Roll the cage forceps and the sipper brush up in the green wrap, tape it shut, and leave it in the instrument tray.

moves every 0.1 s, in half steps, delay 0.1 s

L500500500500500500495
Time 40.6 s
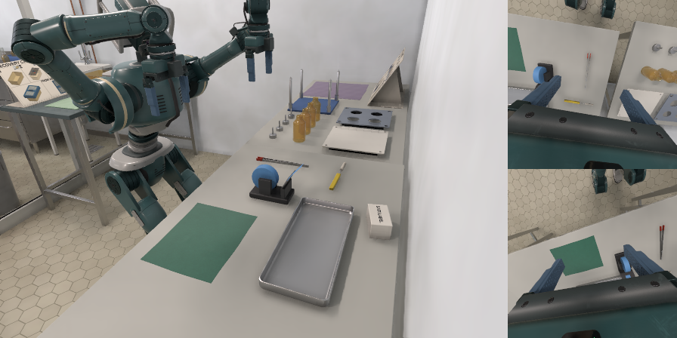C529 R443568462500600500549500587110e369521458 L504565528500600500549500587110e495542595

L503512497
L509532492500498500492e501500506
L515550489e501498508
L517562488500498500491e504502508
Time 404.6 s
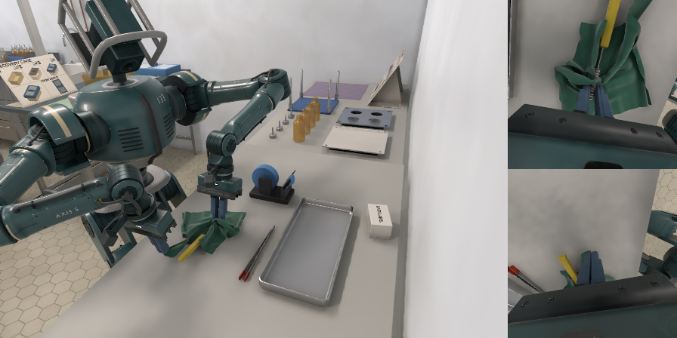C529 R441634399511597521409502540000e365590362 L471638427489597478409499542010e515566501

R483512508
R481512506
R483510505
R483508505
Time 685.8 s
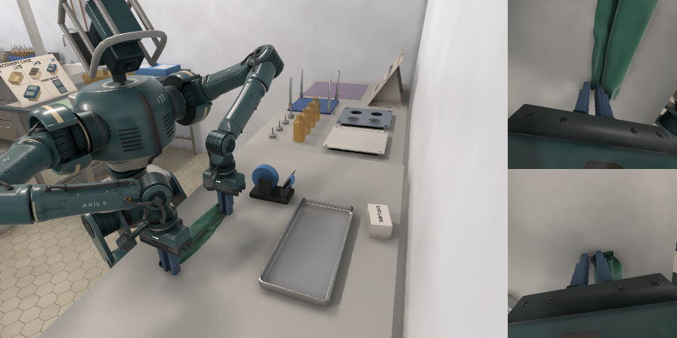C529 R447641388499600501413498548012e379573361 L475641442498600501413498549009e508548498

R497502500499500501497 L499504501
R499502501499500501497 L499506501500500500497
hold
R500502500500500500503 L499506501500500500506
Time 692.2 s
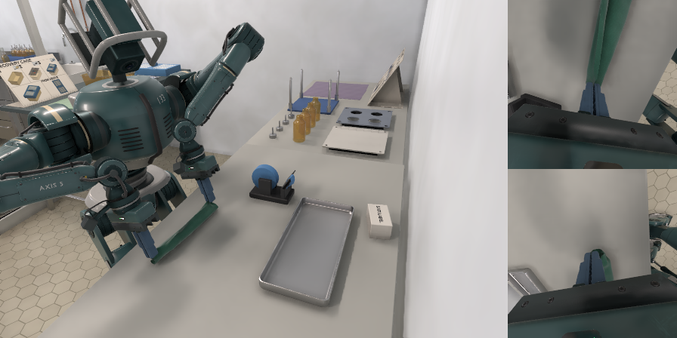C529 R436634393526595486416530546002e357574362 L463635448525596486416529546001e494533491

R493508504 L496506501
R494506503 L497506503
R497506503 L497506503
R499506501 L499506501
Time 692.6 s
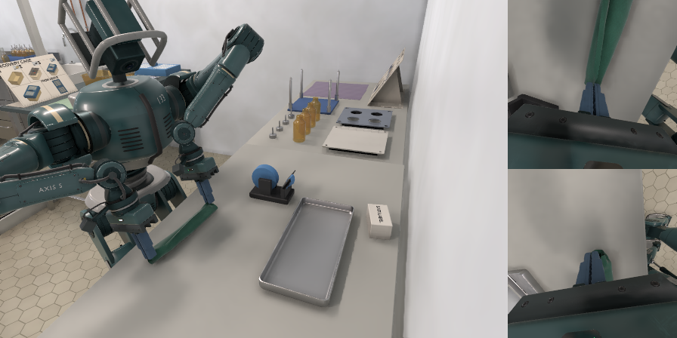C529 R434635394526595486416530546002e357575362 L463636449525596486416529546001e494533490

R497506503 L497506500
R497506503 L497506500
hold
hold
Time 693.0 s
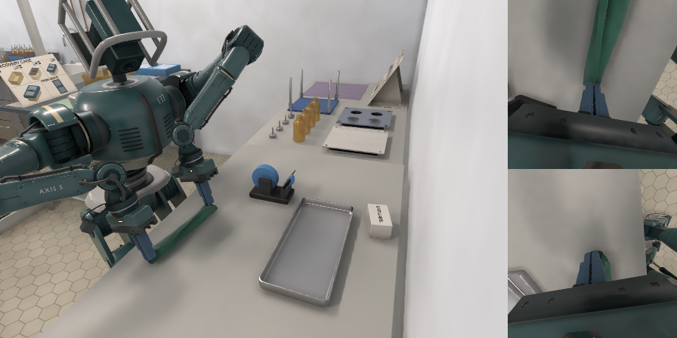C529 R434637394526596486416530546002e357575362 L462637449525596486416529546001e494534489

R500500500
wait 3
R500500500500500500515
R499500501500500500505
R497498500500500500504
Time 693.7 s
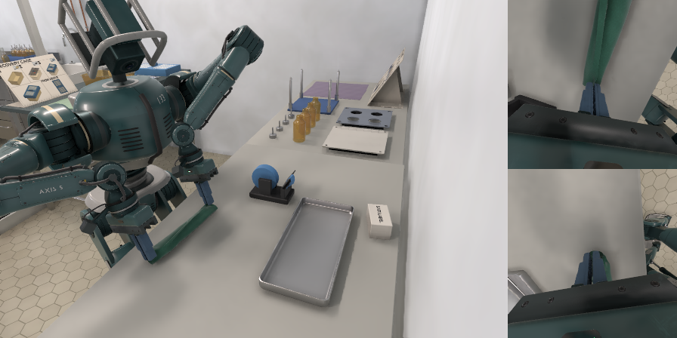C529 R434637394526596486416530546010e356575362 L462637449525596486416529546001e494534489

hold
R499498501500500500505
hold
R497498497500500503500
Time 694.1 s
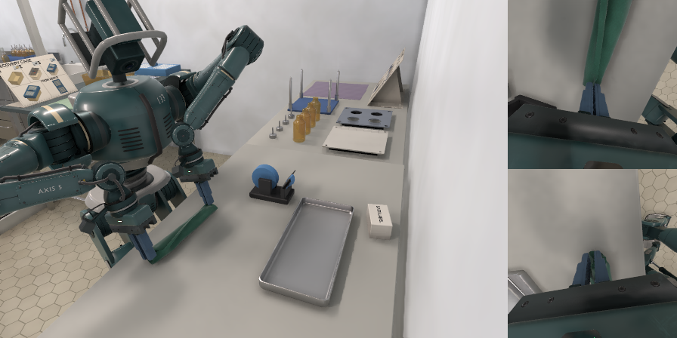C529 R433636394526596486416530546009e356575362 L462637449525596486416529546001e494534489

R494496487501500504500
R491494481504500504500
R490494480504500504500
R492492483505500509505
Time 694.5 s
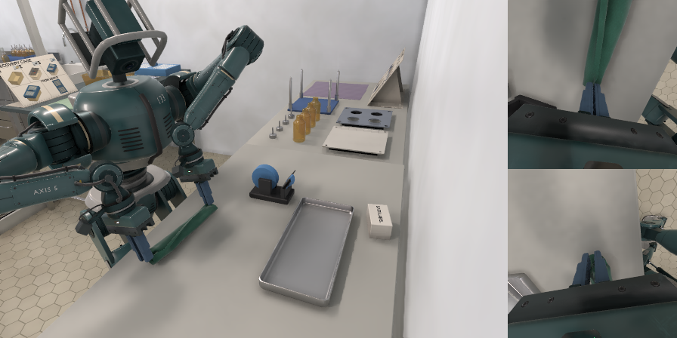C529 R432635391523597488416526547009e353575363 L462637449525596486416529546001e494534489

R498486486506500513500e510484499
R501482489506500516497
R499480490506500516500
R499486493506500513500
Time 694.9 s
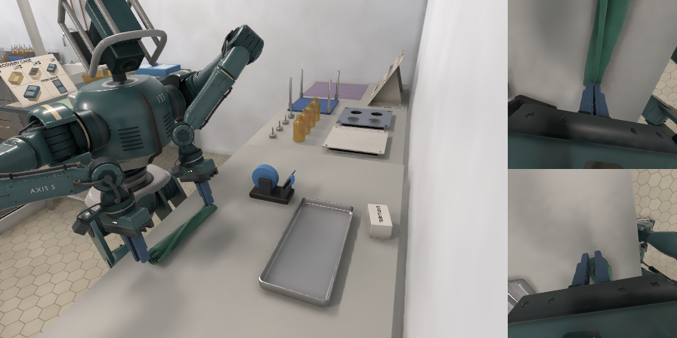C529 R431632388512599493413514548011e356572363 L462637449525596486416529546001e494534489

R500492497
hold
hold
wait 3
L500500500500500497514
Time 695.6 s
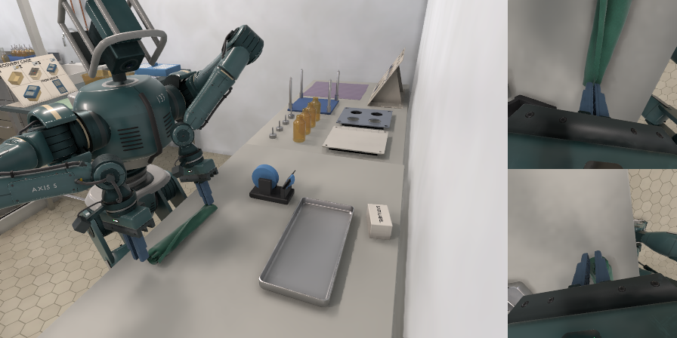C529 R431631388510599494413512548011e357571362 L462637449525596486416529546001e494534489

L499500501500500497505
L499498501500500500500
L499498501500500500495
L499498501
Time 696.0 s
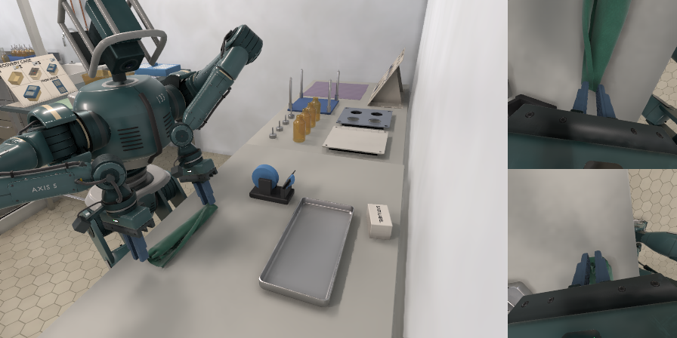C529 R431631388510599494413512548011e357571362 L462637449526596486416529546015e493533489

L497500500500500500500
hold
L500500500
L501498504501500501500
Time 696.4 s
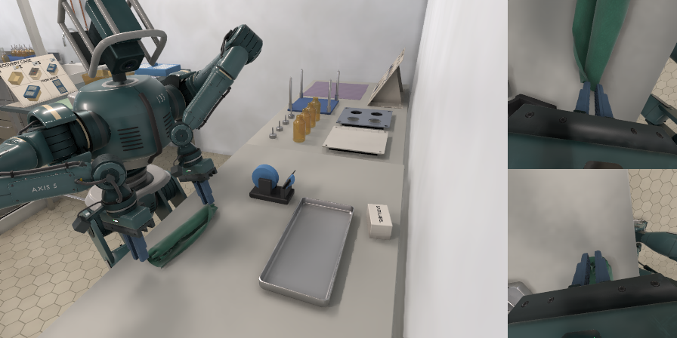C529 R431631388510599494413512548011e357571362 L462637449526596486416530546010e493533488

L507496510501500504500
L509492516503500506500
L509492519504500507500
L511486515507500507503
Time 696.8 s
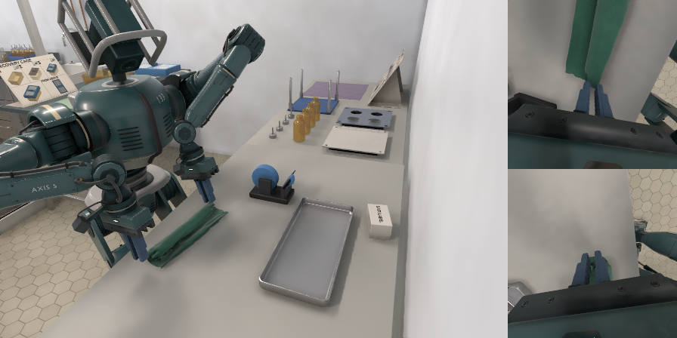C529 R431631388510599494413512548011e357571362 L463636452522597487415526547010e496533493

L518474508511500509500
L524462503514500512505
L524458503515498513500
L531460499517498509500
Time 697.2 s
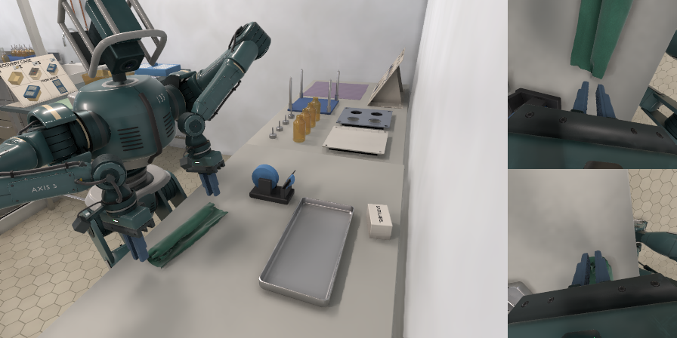C529 R431631388510599494413512548011e357571362 L467630453516599495414516548015e501533503

L543462494521496502500
L554464488524496497503
L557464486526496496500e491498490
L559464484527494494500
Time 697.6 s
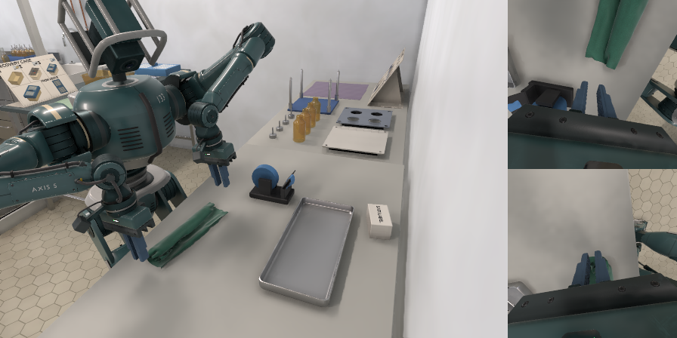C529 R431631388510599494413512548011e357572362 L476622452514599510412508548018e502533504

L559462484526494496500
L557464486526496496504
R500500500 L557464489526496496500
L557472491524496494500
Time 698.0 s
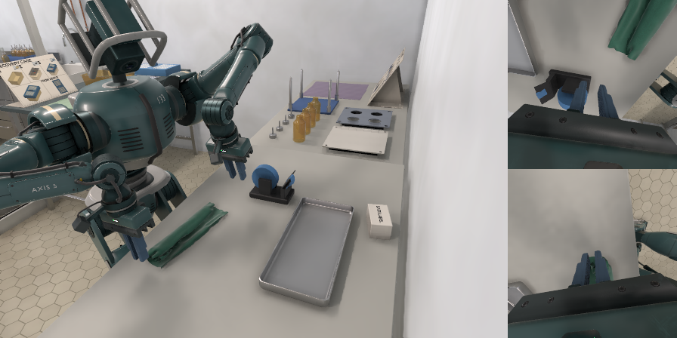C529 R431631388510599494413512548011e357572362 L488614449516595529411501545022e500534499

L560486497520496492500
L562498503517498490500
L562504506517498490500
L562502506517498490505
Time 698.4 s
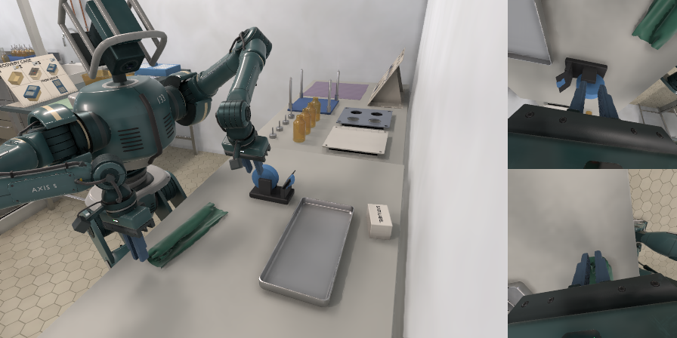C529 R431631388510599494413512548011e357572362 L501612448520588542410499543022e500537495

L561502504517498492500
L562500506517498492500
L562500503516498491500e493516474
L562500503517500490500e493516471
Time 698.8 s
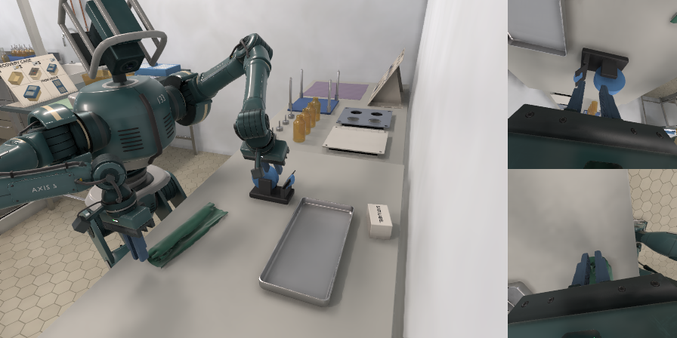C529 R431631388510599494413512548011e357572362 L514612450523581554409499541027e500541490

L561498502519498491500
L548500502515498492503
L525502501
L506500500501502499496
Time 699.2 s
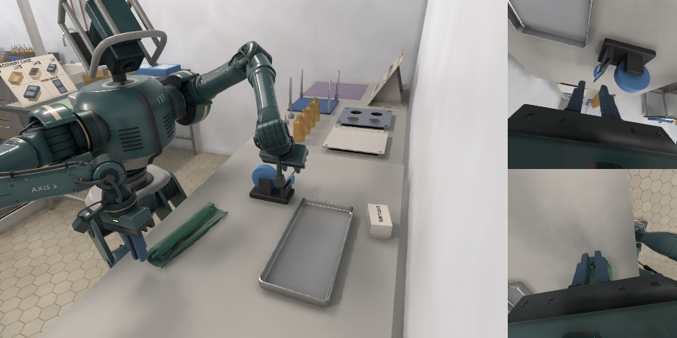C529 R431631388510599494413512548011e357572362 L525612450527573563408499540030e499545485

hold
hold
L500500500
hold
hold
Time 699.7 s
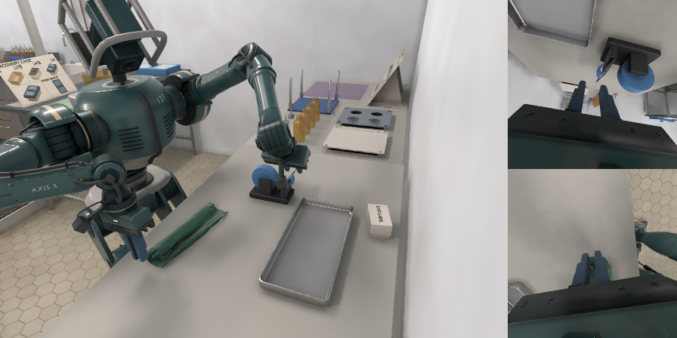C529 R431631388510599494413512548011e357572362 L525612450527573562409499541026e499545485

R511484501511498498500 L503498503491498508500
R524470503522496494500 L505494506485496516500
R531460502524496491500 L507490507481494520500
R533460500523496493500 L505490506481494520500
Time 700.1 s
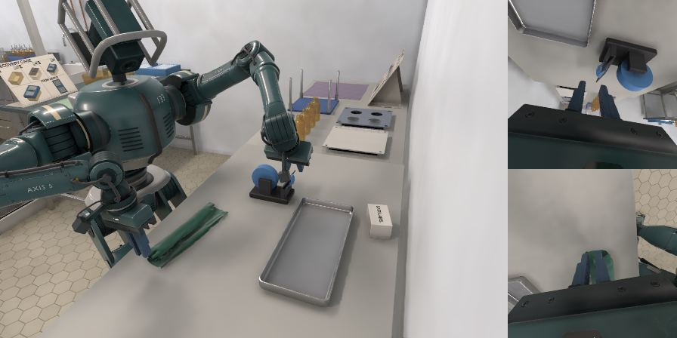C529 R435626388514599506412509547011e356571363 L525611451519580556408495539026e502544491

R533460500524496494500 L504490507482496522500
R535462503526494493505 L504490507482496522500
R542470511527494491500e520494498 L505490506481496520500
R547482519527496491500 L505490506481496520500
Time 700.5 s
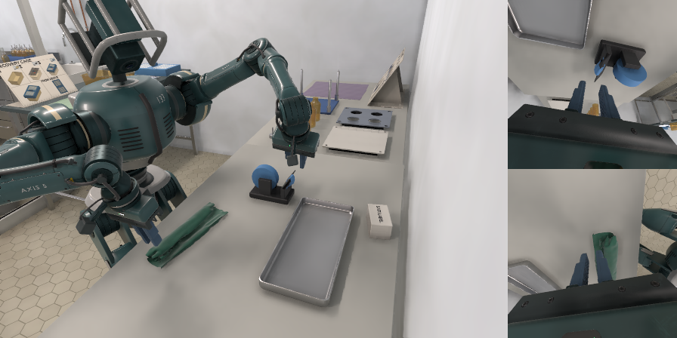C529 R444618390519594527411505545016e359570362 L526609452503590543408485537026e506544499

R551486524527496491497 L505490506482496522500
R553486525527494491500 L505490506482494522500
R551486527527494491500 L505490506482494522500
R551484529529496493500 L504490507481496520500e514504533
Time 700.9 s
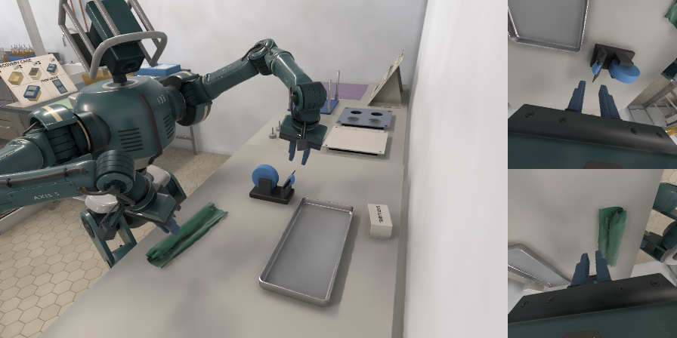C529 R454615395522587543409502542013e367572361 L527607453489594532410477536026e510545507

R551484527529496493500 L504490507481496520500e511504533
R553484525527494491500 L504488507481496520500e513508532
R551484524527494491500 L504488504482494522500e514514530
R550482525527494491505 L504488504483496520500
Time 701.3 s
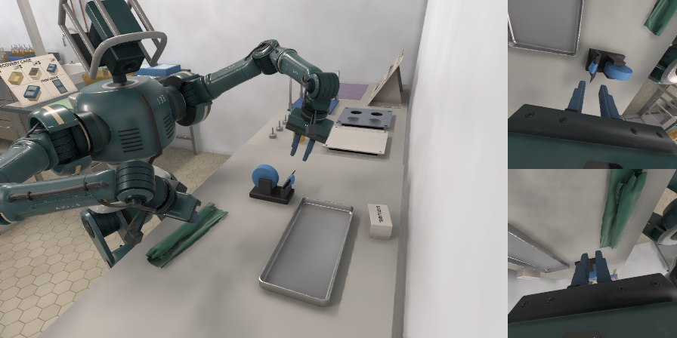C529 R464612400524576561408498539013e376575361 L528604455474595519413469538026e513547514

R548484524527496491500 L503494503489498512500
R550484525527496491500 L501498501
R552490537523496493500
R557498551522496494500e556518511
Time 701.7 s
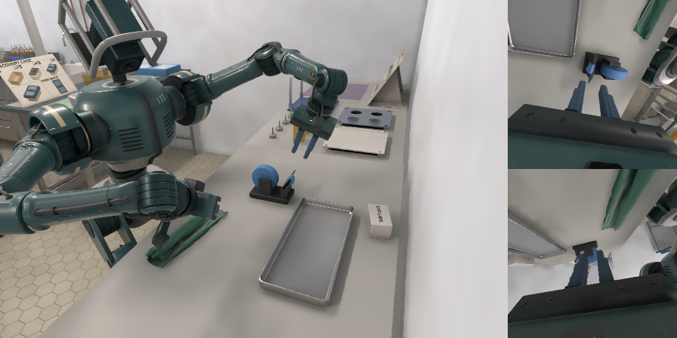C529 R476609407526560576406496535018e386579362 L528603455469594514414466538026e514548516

R557504559519496494500e556518514
R554506559517498495500e554520515
R554504559519498494503
R555504558519496494500
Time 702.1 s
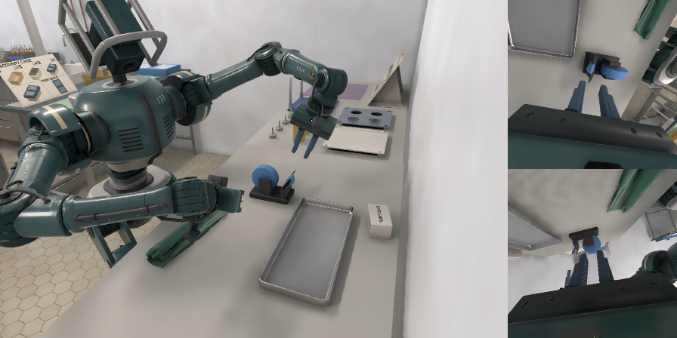C529 R486610418526550583405495532021e397584366 L528603455469594514414466538026e513549516

R554502556519496494495e557546530
R551504556517498495496e554548532
R551506556519498494500e553552538
R552506558519496494500e556550544
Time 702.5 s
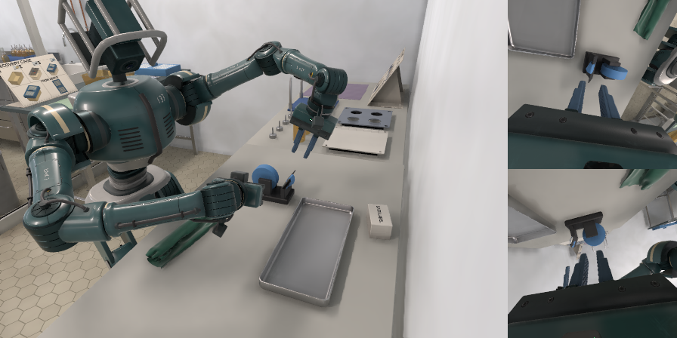C529 R497611430525537589404495529017e409594372 L528603455469594514414466538026e514548516

R555504555520496495500e557538548
R558504555519498494500e558534555
R560504554519498494504e558536561
R553506552517498495500e553536565
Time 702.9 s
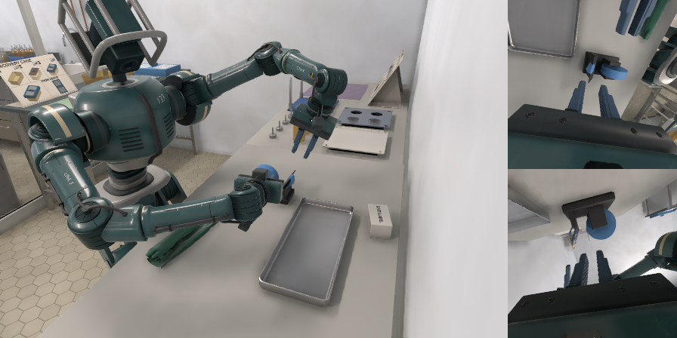C529 R509611442523524594403495525021e421601384 L528603455469594514414466538026e514548516

R532504533511500498497e533524543
Re512508516
hold
R500500500
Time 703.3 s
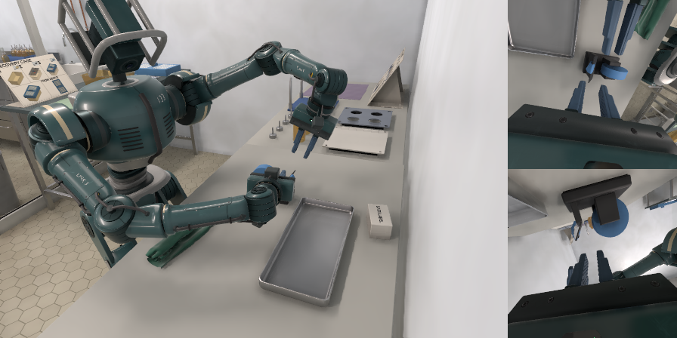C529 R513612446523519595403495525018e425604389 L528603455469594514414466538026e514548516

L500500500
R500500500
hold
hold
L501502504501486504500
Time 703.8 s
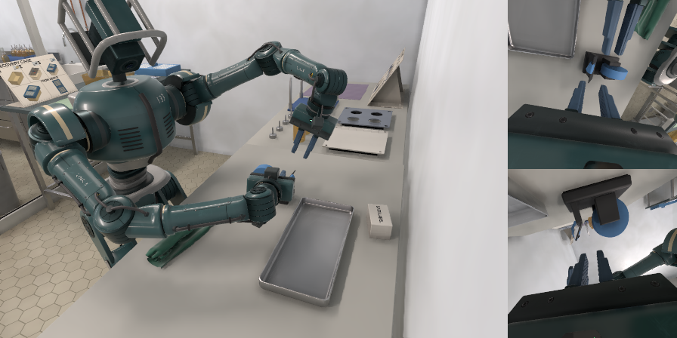C529 R513612446524519595403495525018e425604389 L528603455469594514414466538026e514548516

L505502509504472507500
L508504512505466509500
L508504509504468510500
L508506509504468510500
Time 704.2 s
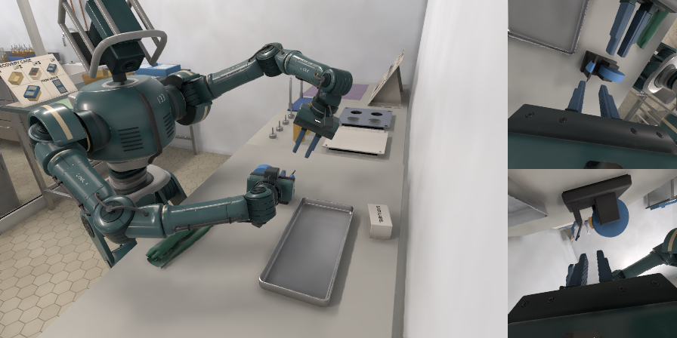C529 R513612446524519595403495525018e425604389 L530604457460591508410459516026e515550518

L508506509505466509503
L507506510505466509500
L508508512507468510500
L509508510508468512495
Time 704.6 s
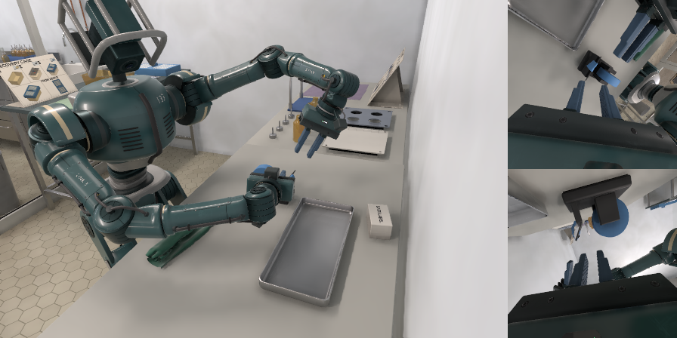C529 R513612446524519595403495525018e425604389 L532605459452588502412452493029e516552521

L509508510509468510500
L509506510508468509496
L509508510507466510500e501504513
L508508509508466512500
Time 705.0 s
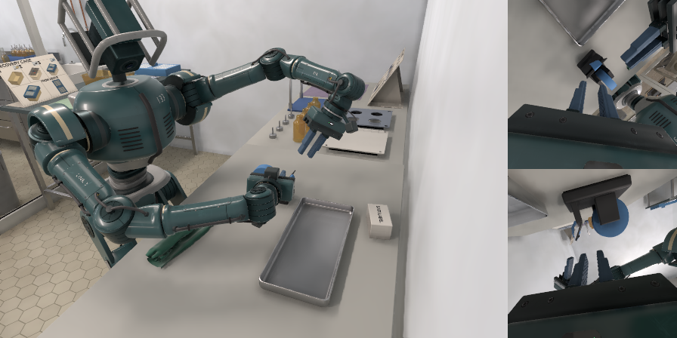C529 R513612446524519595403495525018e425604389 L533607461447585496419448472023e517554523

L507510507509468513500
L505510509511470515500
L507510510511468515503
L508508509512468513500
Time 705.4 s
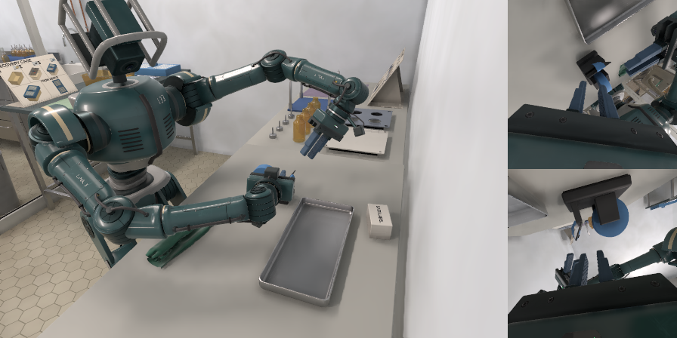C529 R513612446524519595403495525018e425605389 L535609463440579489434443451026e517556525

L507510507512468513496e508522515
L505512506512470513500
L505510506511470515495
L503510506512470516500
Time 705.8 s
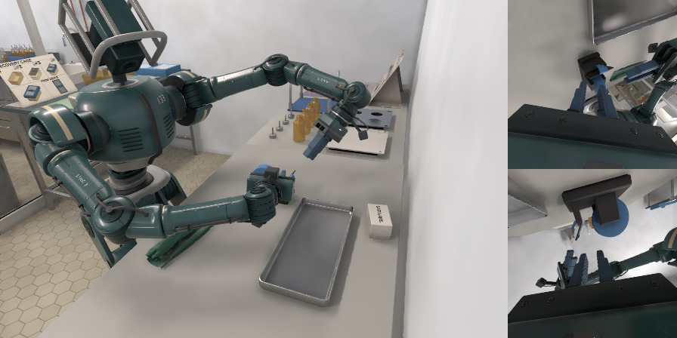C529 R513612446524519595403495525018e425605389 L536611464436575481452443433020e518560528

L503510506513470518500
L501512504515470516500
L503512506515470516500
L501510504513470518500
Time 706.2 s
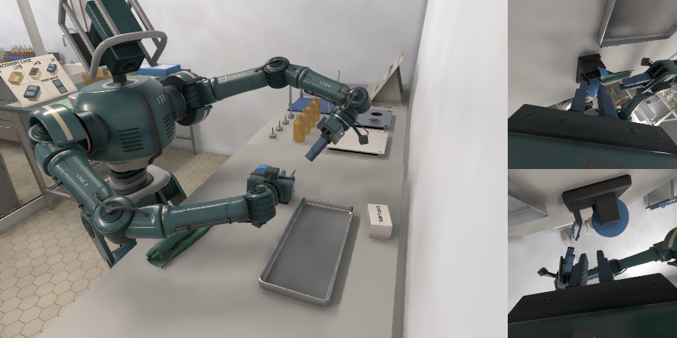C529 R513612446524519595403495525018e425605389 L536613466432569474475446420020e519562530

L500510503513470518503
L500510503515472519500
L500510503515472519500e502518517
L500510503515472519495e502518520
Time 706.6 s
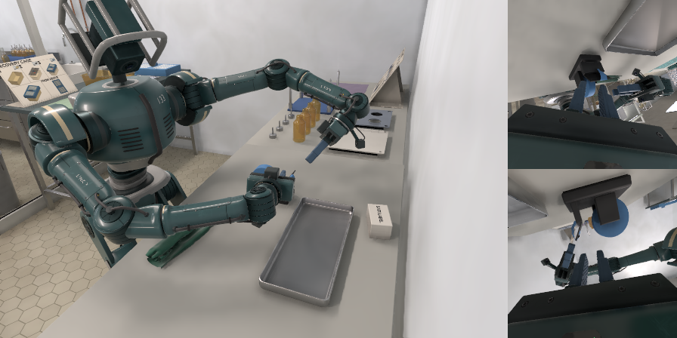C529 R513612446524519595403495525018e425604389 L537615466429562465503454411023e519565533

L500510503516472518500e501514518
L499510501516472521500e499516517
L497510500516474521500e499520517
L497508500515474522497
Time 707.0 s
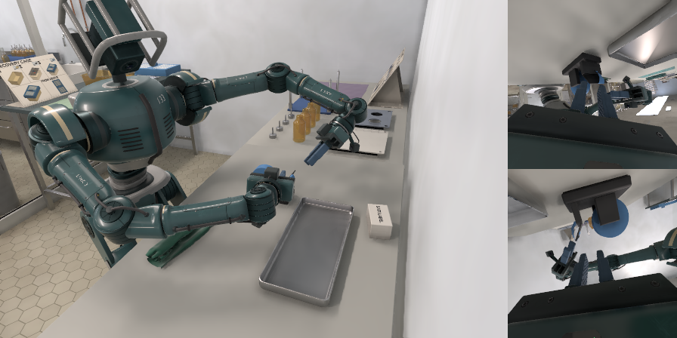C529 R513612446524519595403495525018e425605389 L536617467428557459524465410018e520569537

L497508500516474521500
L497512500516474521500
L497512500516474523500
L496510498516474523500
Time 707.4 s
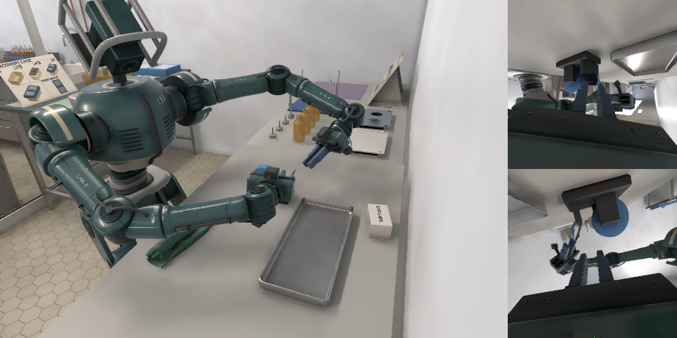C529 R513612446524519595403495525018e425605389 L536620467429550451545481413017e519571540

L496506498516474523500
L494506497516474523503
L494508497517476525500
L496508498517476525496
